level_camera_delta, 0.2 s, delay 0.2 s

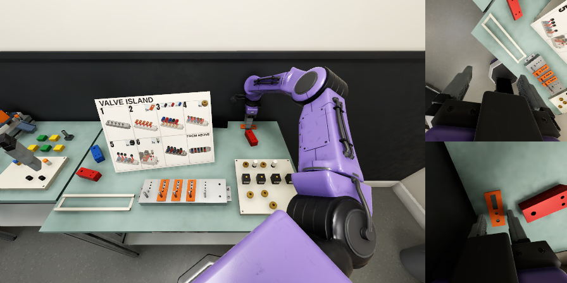R 184 576 639, 0 100 0, -6 0 -100, 44. L -447 311 177, 0 100 0, 83 0 56, 94. Base. Head -34 49. Camera 606, 0 75 66, 100 0 0

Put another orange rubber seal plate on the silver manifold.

R500505500500500500500 L500500500 B500500500 E501500
